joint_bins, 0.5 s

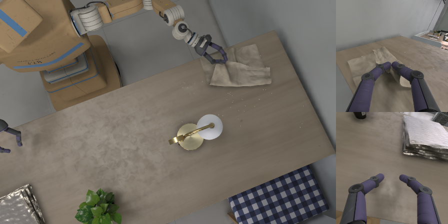R joints 161 31 -110 116 -72 7 -107, 504 -214 870, 67 2 -74, 17 -98 12, 34, tips 0 -26 146, 0 25 147. L joints 144 103 -106 94 -38 -34 -169, 467 775 848, 75 61 -26, 65 -74 14, 0, tips 0 7 147, 0 -9 149. Torso joints 168. Camera 771 383 1937, -16 6 -99, 36 93 0

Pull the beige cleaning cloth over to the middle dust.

128 128 128 127 128 128 128 69 128 128 128 128 128 128 107 170 105 216 158 52 159 0 128 128 128 128 128 128 128
